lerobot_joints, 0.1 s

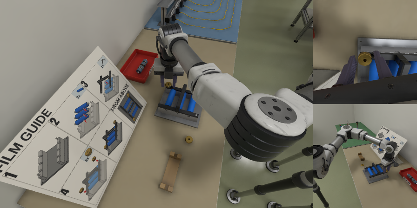R joints -54 102 94 110 80 82 -160, 710 -7 68, 0 0 -100, -97 -26 0, 37. Torso joints 601. Base. Camera 590 429 576, 22 -52 -82, -94 -33 -4
{"j1.pos": -54.2, "j2.pos": 101.8, "j3.pos": 93.9, "j4.pos": 110.1, "j5.pos": 80.3, "j6.pos": 82.3, "j7.pos": -159.9, "grip.pos": 34, "t1.pos": 601.1, "forward.pos": 0.0, "left.pos": 0.0, "turn_left.pos": 0.0}

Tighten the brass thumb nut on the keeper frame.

{"j1.pos": -54.2, "j2.pos": 101.8, "j3.pos": 93.9, "j4.pos": 110.1, "j5.pos": 80.3, "j6.pos": 82.3, "j7.pos": -159.7, "grip.pos": 0, "t1.pos": 601.1, "forward.pos": -0.1, "left.pos": 0.1, "turn_left.pos": 0.0}
